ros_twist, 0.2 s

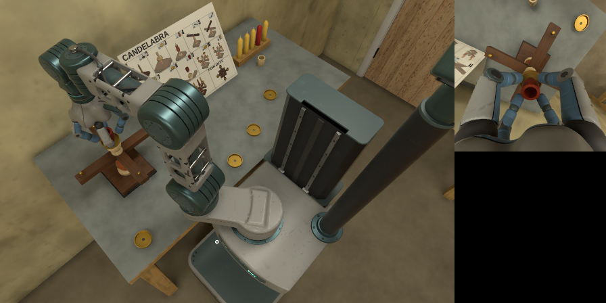R 224 -438 236, 0 0 -100, 95 -30 0, 46, tips 0 -33 157, 33 0 158, 0 32 157, -32 0 158. Base. Camera 330 137 938, -37 -36 -86, -71 71 1

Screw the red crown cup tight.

twist: {linear: {x: 0.000, y: 0.000, z: 0.000}, angular: {x: 0.00, y: 0.00, z: 2.12}}
gripper: {position: 0.046}
thumb: {thumb_x: 0.000, thumb_y: 0.000, thumb_z: 0.000}
index: {index_x: 0.000, index_y: 0.000, index_z: 0.000}
middle: {middle_x: 0.000, middle_y: 0.000, middle_z: 0.000}
ring: {ring_x: 0.000, ring_y: 0.000, ring_z: 0.000}
cmd_vel: {linear: {x: 0.000, y: 0.000}, angular: {z: 0.00}}
